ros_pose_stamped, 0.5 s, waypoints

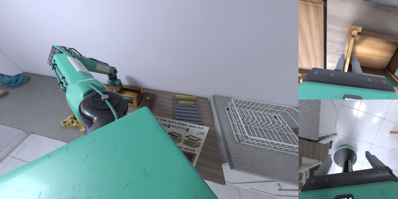R 429 -330 293, 0 0 -100, -34 -94 0, 110. L 208 845 92, 0 0 -100, 69 -72 0, 24. Base. Head 58 48. Camera 95 68 751, 35 57 -75, 85 -53 0
right_pose: {position: {x: 0.4294, y: -0.3301, z: 0.2926}, orientation: {x: -0.985, y: 0.171, z: 0.000, w: 0.000}}
right_gripper: {position: 0.1100}
left_pose: {position: {x: 0.2077, y: 0.8445, z: 0.0918}, orientation: {x: -0.928, y: -0.372, z: 0.001, w: 0.000}}
left_gripper: {position: 0.0238}
base: {forward: 0.0000, left: 0.0000, turn_left: 0.000}
head: {pan: 1.012, tilt: 0.839}

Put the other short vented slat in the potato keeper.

right_pose: {position: {x: 0.4291, y: -0.3302, z: 0.2927}, orientation: {x: -0.985, y: 0.171, z: 0.001, w: 0.000}}
left_pose: {position: {x: 0.2283, y: 0.8267, z: 0.1537}, orientation: {x: -0.940, y: -0.342, z: 0.000, w: 0.000}}
head: {pan: 1.011, tilt: 0.839}
